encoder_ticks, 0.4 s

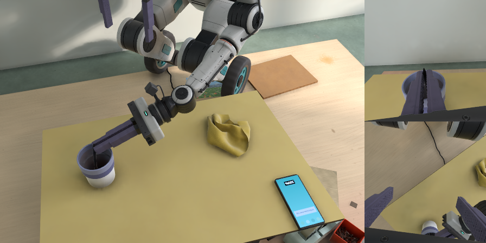R joints 72 10 -78 102 -106 102 -91, 372 20 312, 0 0 -100, 0 100 0, 128. L joints 17 8 -17 56 107 -24 -101, 637 90 127, 79 -55 -27, -57 -82 1, 7. Torso joints 19. Camera 989 555 825, -58 -34 -74, -51 86 0
2868,2158,1165,3206,844,3212,1007,128,2243,2136,1851,2686,3265,1780,900,7,19

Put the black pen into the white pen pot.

2867,2158,1166,3206,844,3212,1007,128,2250,2114,1882,2642,3281,1760,842,0,19
